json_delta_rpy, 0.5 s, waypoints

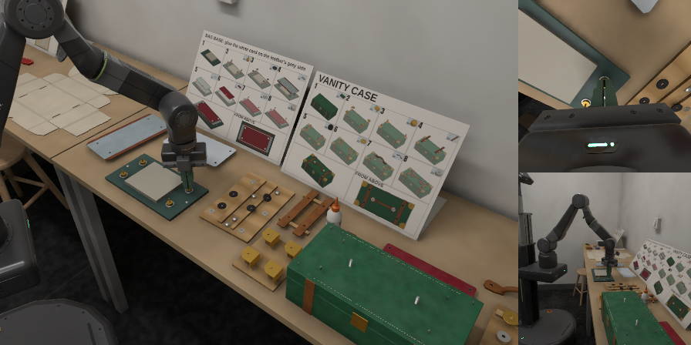R 581 -56 38, 0 0 -100, 91 -42 0, 3. Base. Camera 312 -955 834, 37 68 -64, 88 -48 0

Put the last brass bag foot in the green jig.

{"arm": {"position": {"x": -0.4, "y": 0.0, "z": -4.4}, "rotation": {"roll": 0.1, "pitch": 0.0, "yaw": 0.7}, "grip": 0.27}}
